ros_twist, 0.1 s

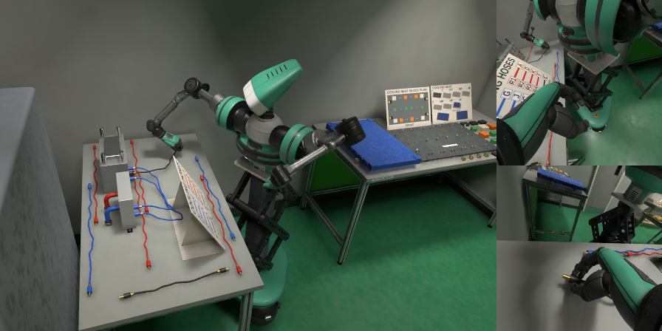R 87 -581 897, -33 -8 -94, -45 89 8, 14, tips 15 31 125, 24 58 126, 7 60 125, -10 43 56, -22 42 51. L 254 290 1143, -35 20 -92, 32 94 9, 29, tips 15 -25 124, 24 -69 125, 7 -68 125, -10 -40 66, -21 -39 60. Base. Camera 1307 917 2093, -65 -51 -56, -65 76 8

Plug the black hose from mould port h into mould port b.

right_twist: {linear: {x: 0.080, y: 0.025, z: 0.220}, angular: {x: 0.00, y: -0.02, z: 0.53}}
right_gripper: {position: 0.000}
right_thumb: {thumb_x: 0.019, thumb_y: 0.013, thumb_z: -0.014}
right_index: {index_x: 0.000, index_y: 0.000, index_z: 0.000}
right_middle: {middle_x: -0.005, middle_y: -0.009, middle_z: -0.006}
right_ring: {ring_x: 0.000, ring_y: 0.000, ring_z: 0.000}
right_little: {little_x: 0.000, little_y: 0.000, little_z: 0.000}
left_twist: {linear: {x: 0.000, y: 0.000, z: 0.000}, angular: {x: 0.00, y: 0.00, z: 0.00}}
left_gripper: {position: 0.029}
left_thumb: {thumb_x: 0.000, thumb_y: 0.000, thumb_z: 0.000}
left_index: {index_x: 0.000, index_y: 0.000, index_z: 0.000}
left_middle: {middle_x: 0.000, middle_y: 0.000, middle_z: 0.000}
left_ring: {ring_x: 0.000, ring_y: 0.000, ring_z: 0.000}
left_little: {little_x: 0.000, little_y: 0.000, little_z: 0.000}
cmd_vel: {linear: {x: 0.000, y: 0.000}, angular: {z: 0.00}}
